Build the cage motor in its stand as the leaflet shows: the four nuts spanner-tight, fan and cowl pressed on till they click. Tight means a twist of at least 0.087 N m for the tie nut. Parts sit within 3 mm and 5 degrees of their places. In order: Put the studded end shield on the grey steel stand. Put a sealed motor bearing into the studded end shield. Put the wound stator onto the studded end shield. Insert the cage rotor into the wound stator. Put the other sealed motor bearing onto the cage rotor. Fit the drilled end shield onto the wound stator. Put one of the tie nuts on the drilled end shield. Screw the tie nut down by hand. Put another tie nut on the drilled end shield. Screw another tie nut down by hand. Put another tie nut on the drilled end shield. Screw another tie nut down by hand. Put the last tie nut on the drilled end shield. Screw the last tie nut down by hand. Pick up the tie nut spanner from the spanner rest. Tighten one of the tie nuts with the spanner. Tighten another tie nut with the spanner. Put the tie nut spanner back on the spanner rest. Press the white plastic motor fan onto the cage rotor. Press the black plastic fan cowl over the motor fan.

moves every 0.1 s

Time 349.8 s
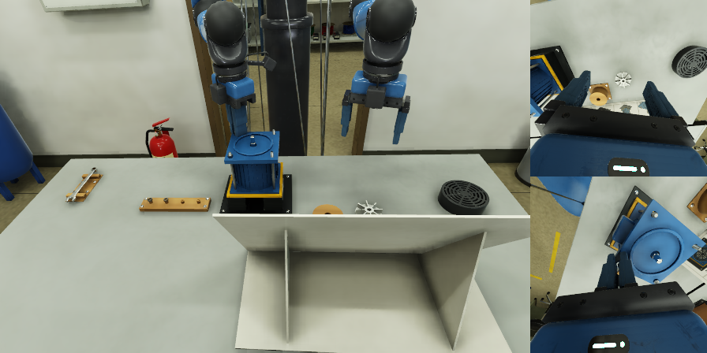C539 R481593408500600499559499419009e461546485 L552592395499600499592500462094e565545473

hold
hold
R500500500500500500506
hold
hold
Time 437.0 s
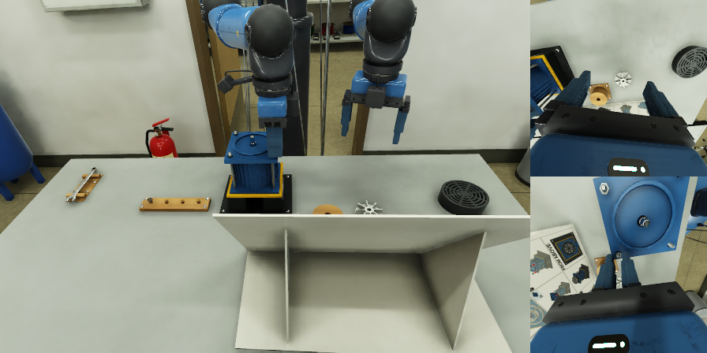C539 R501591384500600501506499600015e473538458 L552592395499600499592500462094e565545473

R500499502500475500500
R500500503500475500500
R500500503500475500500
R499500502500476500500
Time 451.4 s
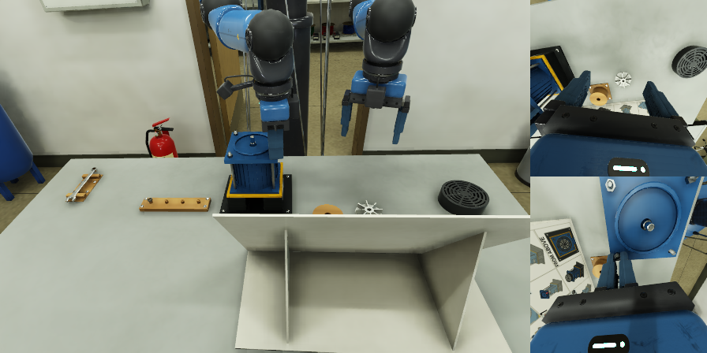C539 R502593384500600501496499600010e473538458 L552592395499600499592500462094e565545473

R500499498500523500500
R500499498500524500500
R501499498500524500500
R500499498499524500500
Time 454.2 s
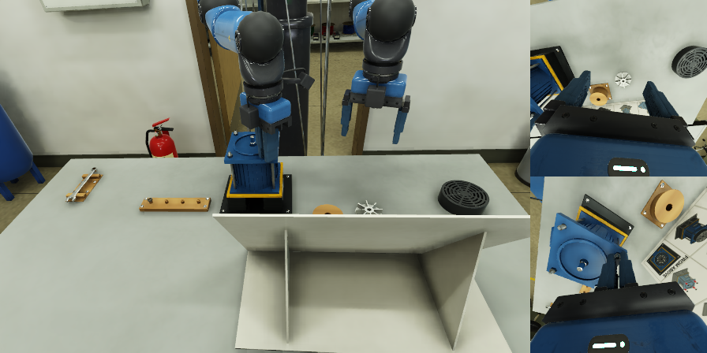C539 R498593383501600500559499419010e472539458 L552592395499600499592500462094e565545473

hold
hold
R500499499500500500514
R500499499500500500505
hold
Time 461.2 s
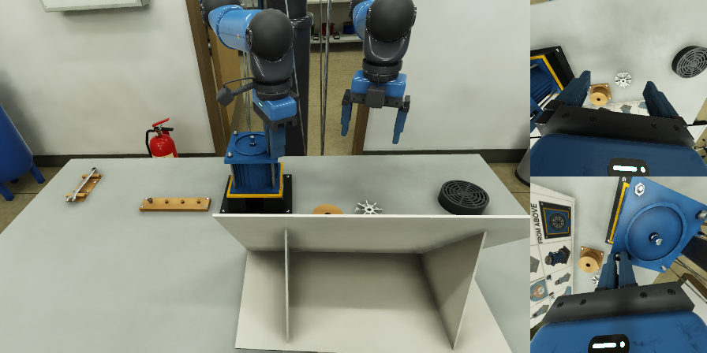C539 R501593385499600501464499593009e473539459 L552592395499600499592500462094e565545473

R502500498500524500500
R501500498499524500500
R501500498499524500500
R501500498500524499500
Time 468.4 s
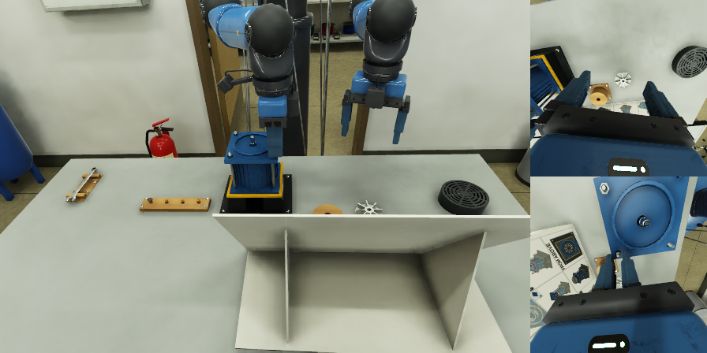C539 R502591384500600501501499600015e473538458 L552592395499600499592500462094e565545473

R500500502499476500500
R499500502499475500500
R499500502500475500500
R500500502501475500500
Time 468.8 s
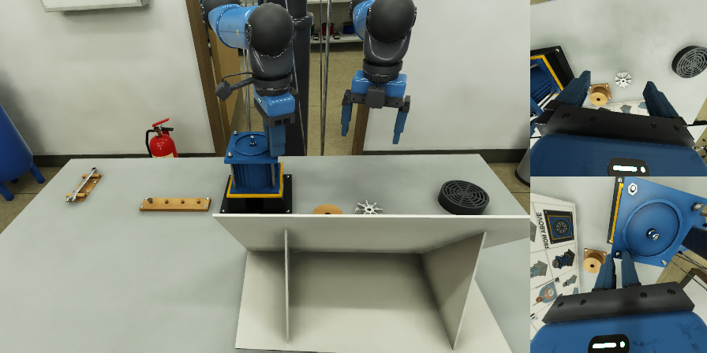C539 R501591385500600501463499593015e473539459 L552592395499600499592500462094e565545473

R500500502500478500500
R499499501500483500500
R499500501500489500500
R500502501500494500500
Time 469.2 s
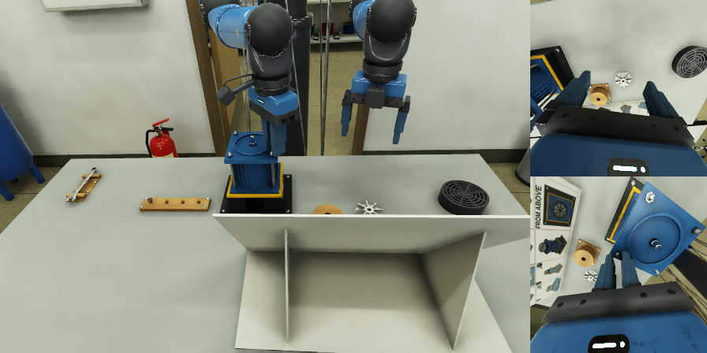C539 R501591385499600501443499582015e473539459 L552592395499600499592500462094e565545473

R500504501
R500504500
R500503500
hold
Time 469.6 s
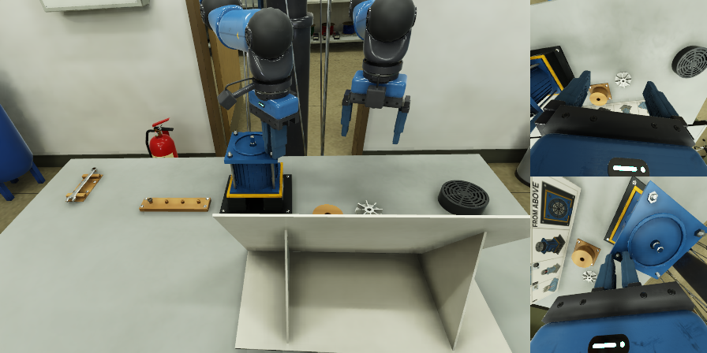C539 R501593385499600501442499582015e473539459 L552592395499600499592500462094e565545473

hold
hold
R500500501500500500497
R500500500500500500496
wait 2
R500499500500500500497
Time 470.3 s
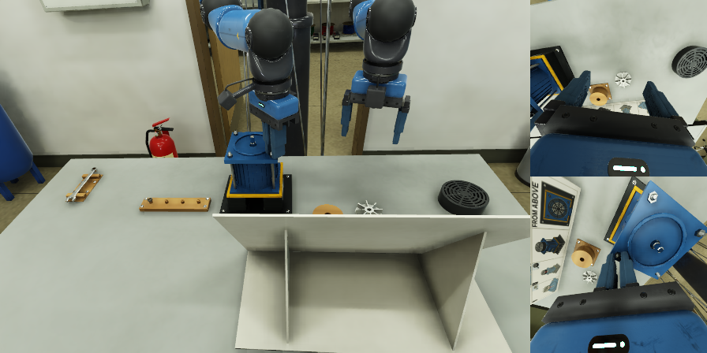C539 R501593385499600501442499582011e473539459 L552592395499600499592500462094e565545473

hold
hold
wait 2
R500499500500500500496
R500499500500500500509
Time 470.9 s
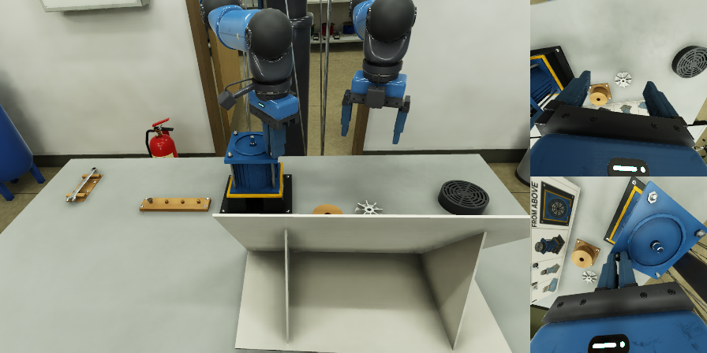C539 R501593385499600501442499582009e473539459 L552592395499600499592500462094e565545473

hold
hold
hold
hold
hold
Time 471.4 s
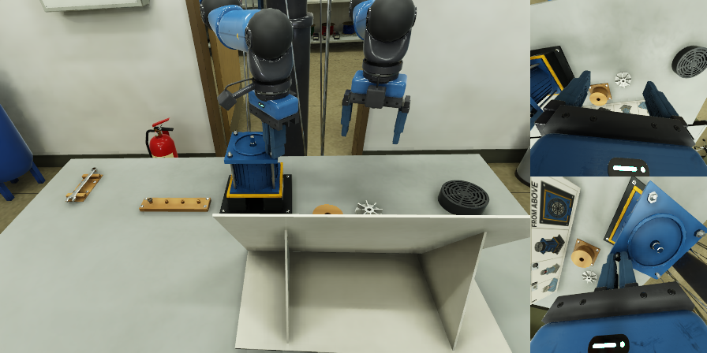C539 R501593385499600501442499582010e473539459 L552592395499600499592500462094e565545473

R500500500499505500500
R501500499499511500500
R501500499500516500509
R501500499500520500500
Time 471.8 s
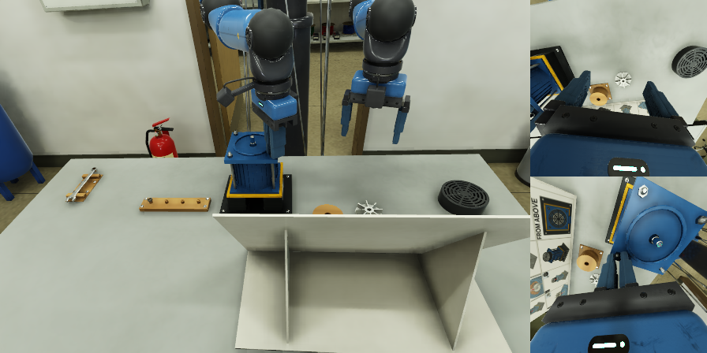C539 R501593385499600501458499591010e473539459 L552592395499600499592500462094e565545473

R501500498500522500500
R501499498500522500509
R501499498500518499500
R501499499500513499500
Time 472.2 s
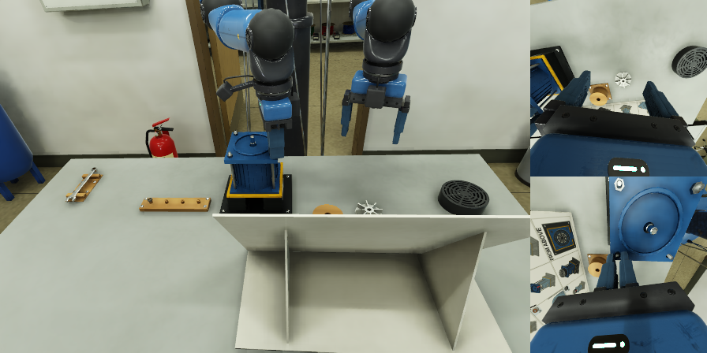C539 R502593384500600501485499599011e473539459 L552592395499600499592500462094e565545473

R501499499500507500509
hold
hold
hold
R500500500499500500514
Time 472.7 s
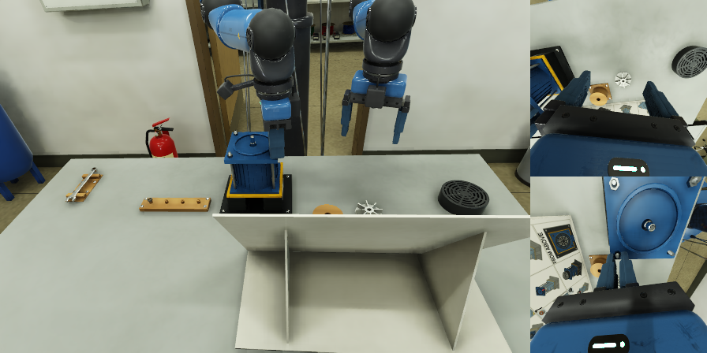C539 R502593384500600501491499600011e473538458 L552592395499600499592500462094e565545473

R500500500499500500506
R499500500500500500497
hold
hold
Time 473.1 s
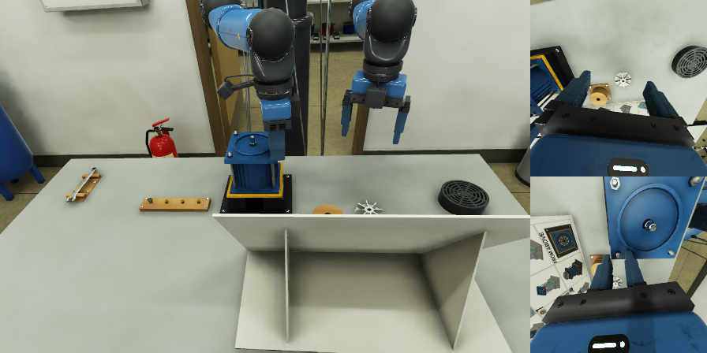C539 R502593384500600501491499600025e473539458 L552592395499600499592500462094e565545473

hold
R500500501500500500497
hold
hold
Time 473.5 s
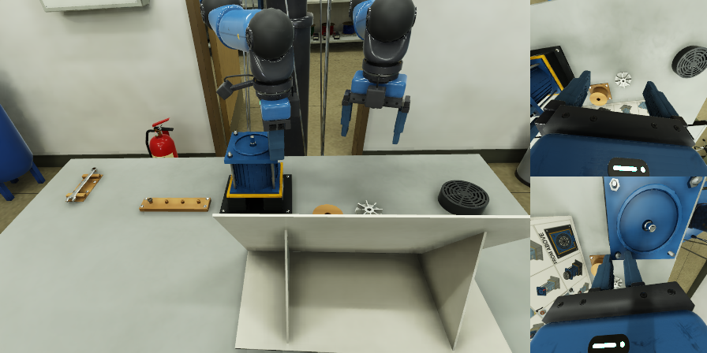C539 R502593384500600501491499600022e473539459 L552592395499600499592500462094e565545473

hold
R500499500500500500497
hold
hold
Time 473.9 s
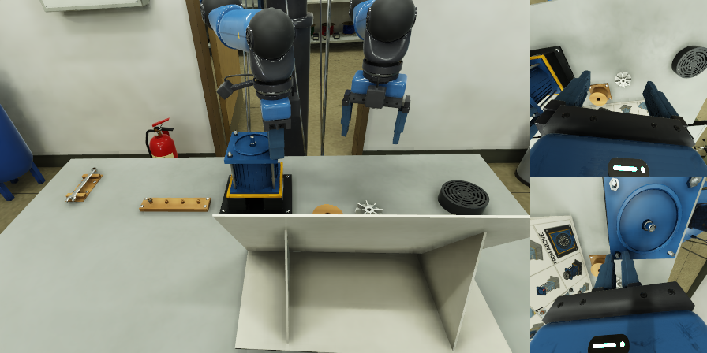C539 R502593384500600501491499600015e473539459 L552592395499600499592500462094e565545473

R500500500
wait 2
R500499500
R500497500
R500495500
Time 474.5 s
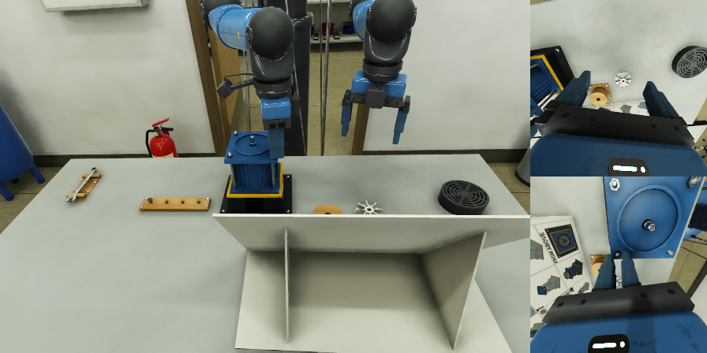C539 R502592384500600501491499600015e473539459 L552592395499600499592500462094e565545473

R500494500500501500504
R500493501500505500500
R500493501500509500506
R501494500500509500500
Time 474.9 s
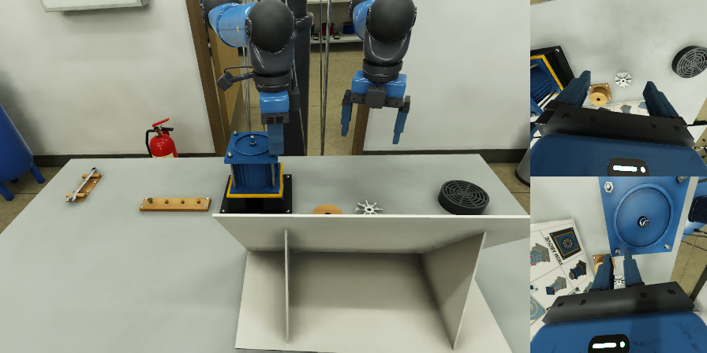C539 R502589384500600500500500600021e473539459 L552592395499600499592500462094e565545473

R501494500500508500500
R500496501500505500500
R500498501500503500500
hold
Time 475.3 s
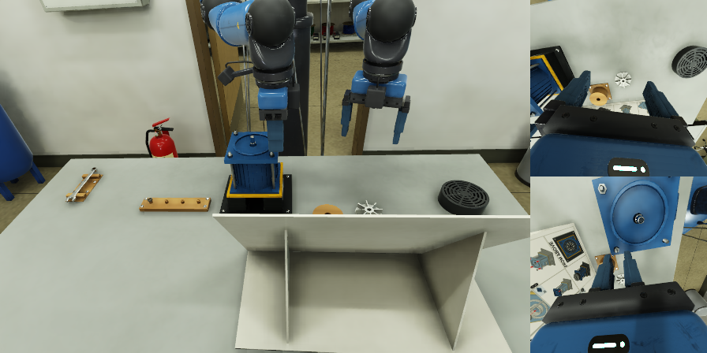C539 R502588384500600500508500600021e473539459 L552592395499600499592500462094e565545473

hold
R498500499500502500500
R495500499500503500500
R491500500500506500500
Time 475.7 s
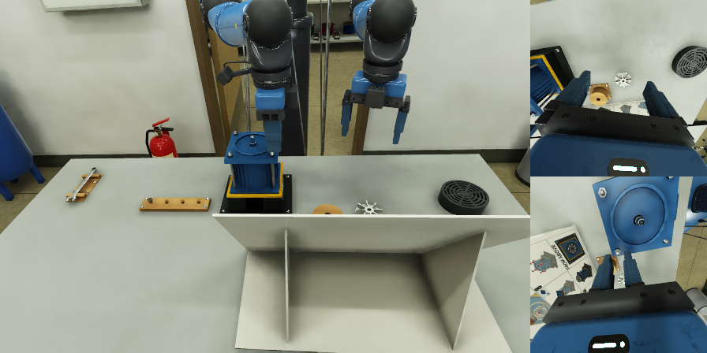C539 R501588384500600500511500599021e473539458 L552592395499600499592500462094e565545473

R487500501500509500500
R482499503500513500500
R479498504500515500500
R478498504500516500500
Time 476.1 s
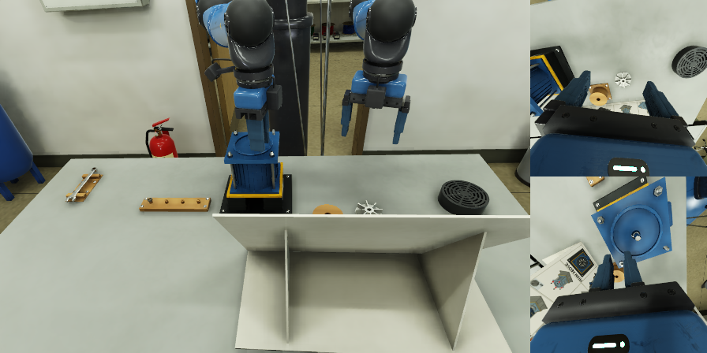C539 R492587385500600500531500595021e470540461 L552592395499600499592500462094e565545473

R476498504500517500500
R476498503500517500500
R476499502501517500500
R475500502501518501500
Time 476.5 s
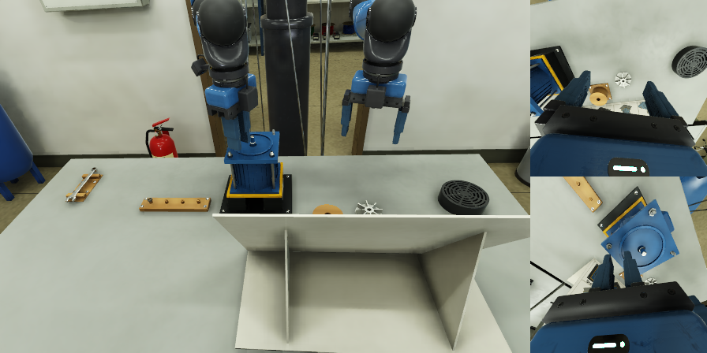C539 R482587386501600501555499583021e466541463 L552592395499600499592500462094e565545473

R475500503500518501500
R477501503500517500500
R477501504500517500500
R477500503500517500500
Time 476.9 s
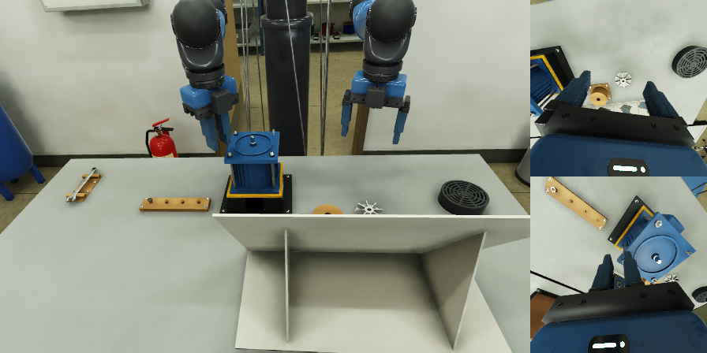C539 R471587388501600501576499565021e463542466 L552592395499600499592500462094e565545473

R476500502500517500500
R476499501500517501500
R476499501500517501500
R475500501500517500500
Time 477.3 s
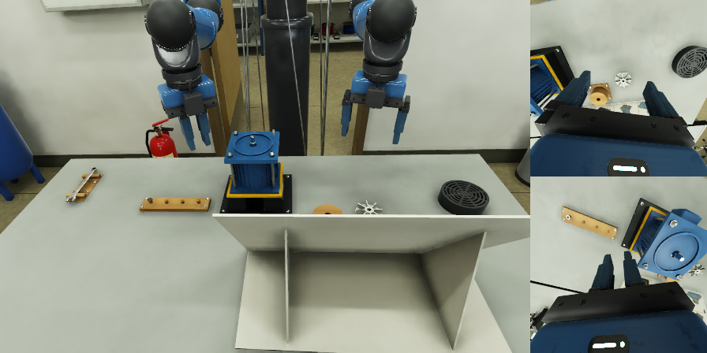C539 R460587388501600500590499543021e460543467 L552592395499600499592500462094e565545473

R474503501500516500500
R473508502500514500500
R473512504500512500500
R474514504500510500500
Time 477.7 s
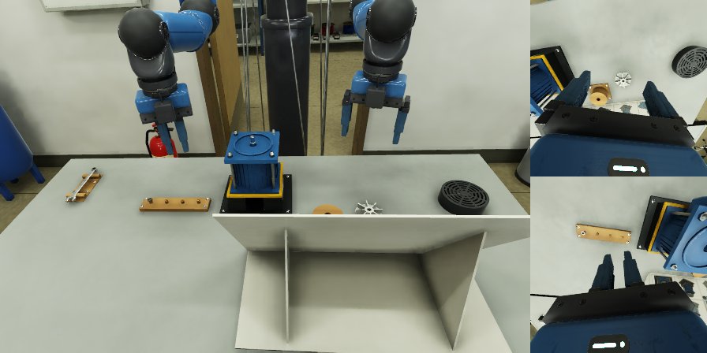C539 R449591389501600500597499524021e457543468 L552592395499600499592500462094e565545473

R474515503500510501500
R474515504500510501500
R473515504500509500500
R473516504500509500500
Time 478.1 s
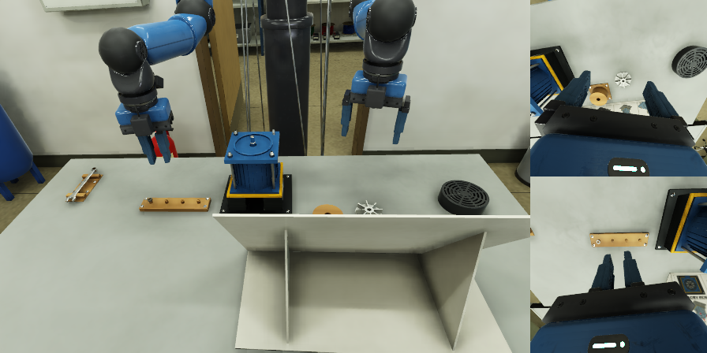C539 R437598390501600501600499509021e454543468 L552592395499600499592500462094e565545473

R473517504500510501500
R474518504500509501500
R477519503499508500500
R484522501499506500500
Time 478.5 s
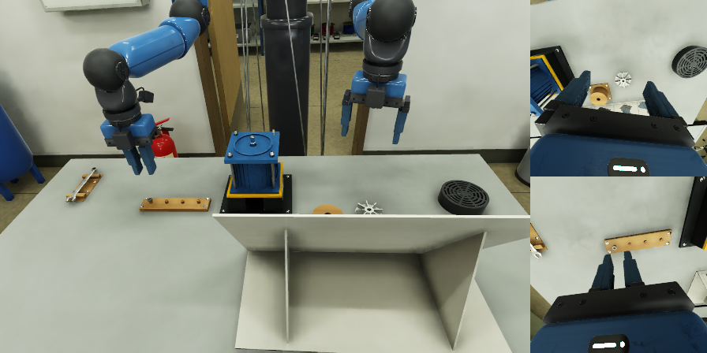C539 R426607392501600500600499496021e451543468 L552592395499600499592500462094e565545473

R491526500500504501500
R496528500
R499528500
R500524499
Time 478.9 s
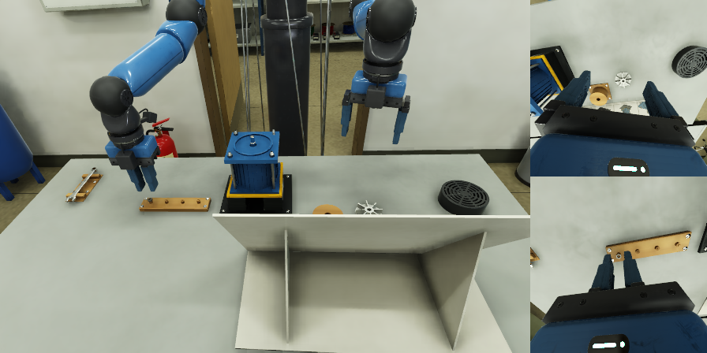C539 R424618392500600500600500493021e450542465 L552592395499600499592500462094e565545473

R501519499
R501512500
R501507500
R500503500
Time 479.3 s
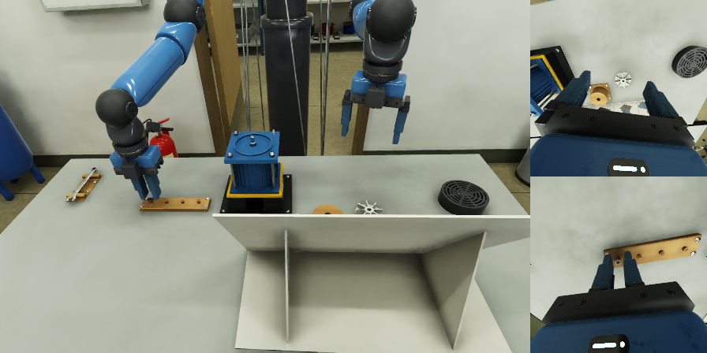C539 R425625391500600500600500493021e449541463 L552592395499600499592500462094e565545473

hold
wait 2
R500500500
R499501500
R499502500
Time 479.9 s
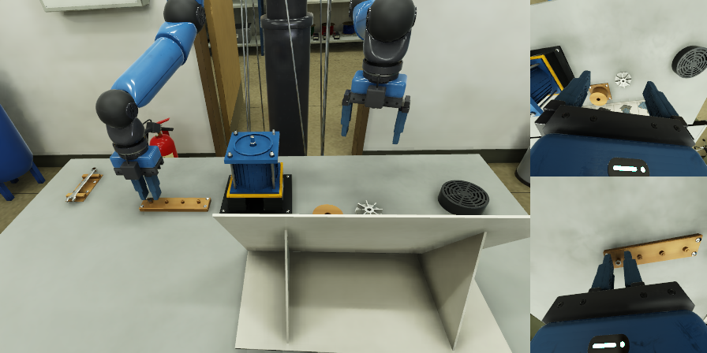C539 R424625391500600500600500493021e449541463 L552592395499600499592500462094e565545473

R499503501
R499504501
R499504500
R499502500
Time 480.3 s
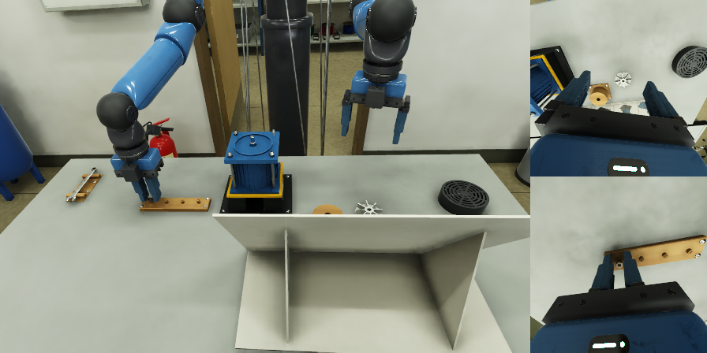C539 R424626392500600500600500493021e449540462 L552592395499600499592500462094e565545473

R499501501
hold
hold
hold
R500500499500500500497
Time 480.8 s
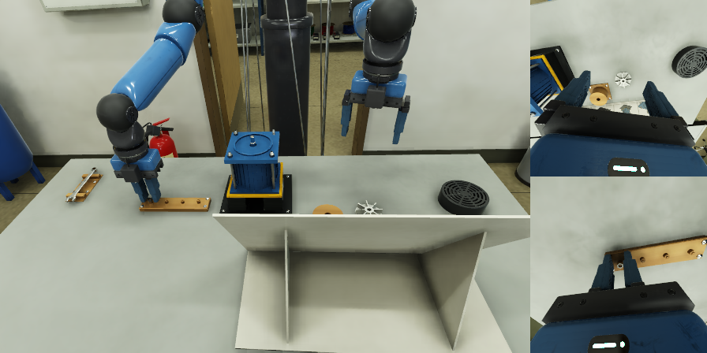C539 R424627392500600500600500493021e448540462 L552592395499600499592500462094e565545473

R500501499
hold
R500500500500500500497
hold
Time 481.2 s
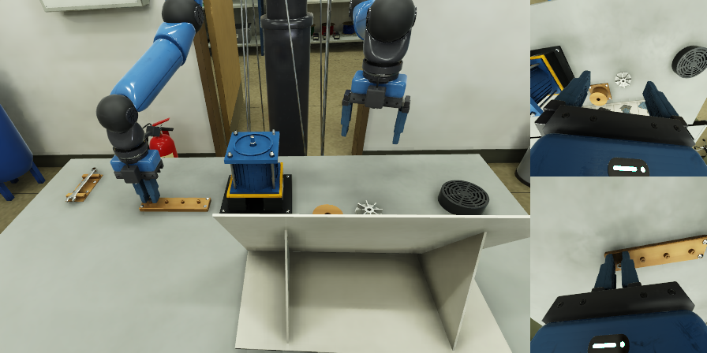C539 R424627391500600500600500493015e448540462 L552592395499600499592500462094e565545473

R500500500500500500497
hold
R501499500500500500497
hold
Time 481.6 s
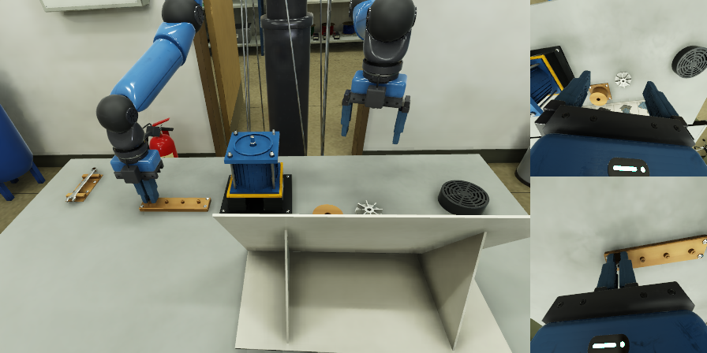C539 R424627391500600500600500493010e448540462 L552592395499600499592500462094e565545473

R500500500500500500497
hold
hold
R500497500
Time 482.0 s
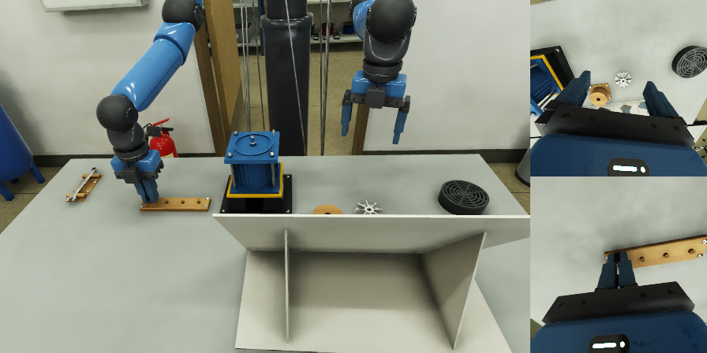C539 R424627391500600500600500493009e448540462 L552592395499600499592500462094e565545473

R499494500
R499490501
R499486501
R500480500
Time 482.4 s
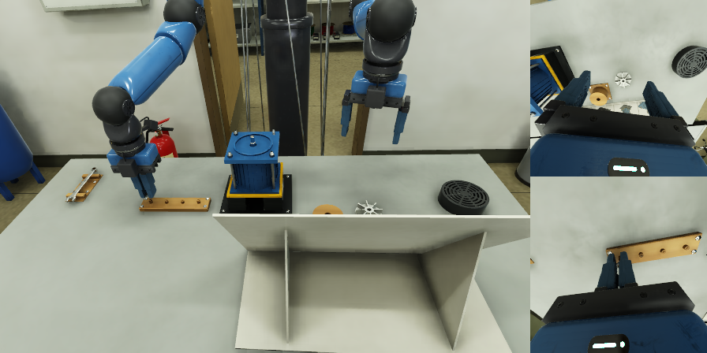C539 R423622391500600500600500493009e449541463 L552592395499600499592500462094e565545473

R501476500
R506476501500498500500
R512477501500496500500
R517479502500494499500
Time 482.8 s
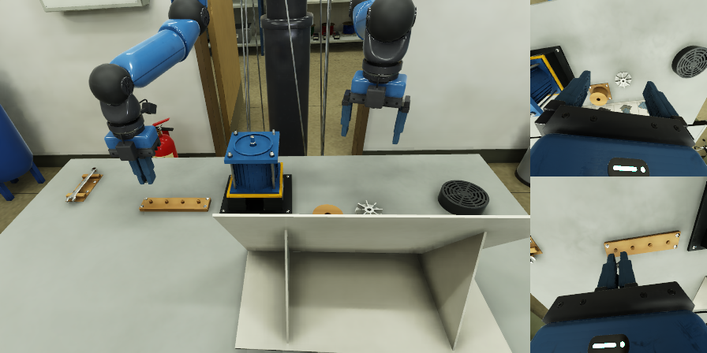C539 R427611392500600500600500497009e451542467 L552592395499600499592500462094e565545473

R519481502500493499500
R519481502500493500500
R520482503501493500500
R521482503501492500500
